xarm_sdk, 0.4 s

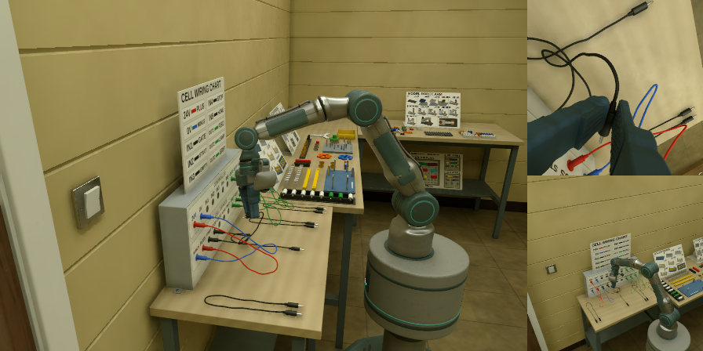R 532 276 165, -15 18 -97, -78 58 23, 9. Base. Camera 125 1365 716, 30 -89 -34, -95 -32 0
arm.set_servo_cartesian([532.0, 276.1, 164.8, 166.5, 3.1, -127.6])
arm.set_gripper_position(84)
base.move(0.0, 0.0, 0.0)

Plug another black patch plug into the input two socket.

arm.set_servo_cartesian([571.2, 282.1, 189.2, 168.9, 3.7, -158.2])
arm.set_gripper_position(46)
